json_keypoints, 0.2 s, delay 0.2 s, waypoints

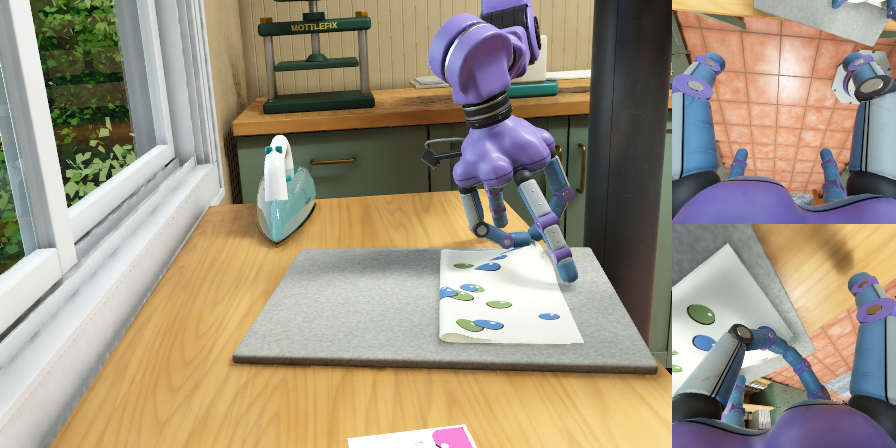R 628 -62 33, -17 26 -95, -54 78 31, 0, tips 0 -6 164, 116 0 177, 1 10 163, -116 0 177. L 731 219 245, 0 0 -100, -22 -97 0, 195, tips 0 110 179, 110 0 179, 0 -110 179, -110 0 179. Camera 1520 124 339, -84 -46 -29, -46 89 -6
{"right": {"points": [648.7, -93.3, 146.8, 633.7, -70.2, 29.6, 622.9, -54.5, 35.8], "thumb": [0.0, -6.3, 163.7], "index": [115.6, 0.0, 176.9], "middle": [0.6, 10.0, 163.1], "ring": [-115.7, 0.0, 177.0]}, "left": {"points": [730.4, 218.5, 365.4, 706.7, 113.6, 245.3, 754.8, 323.6, 245.6], "thumb": [0.0, 109.8, 178.8], "index": [109.9, 0.0, 178.8], "middle": [0.0, -109.8, 178.8], "ring": [-109.9, 0.0, 178.8]}}

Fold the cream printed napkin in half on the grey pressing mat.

{"right": {"points": [648.2, -94.5, 144.1, 632.9, -69.6, 27.2, 622.0, -54.1, 33.7], "thumb": [0.0, -1.2, 159.5], "index": [115.3, 0.0, 177.0], "middle": [0.3, 2.9, 158.2]}, "left": {"points": [730.5, 218.5, 365.4, 706.7, 113.7, 245.1, 754.8, 323.7, 245.6]}}
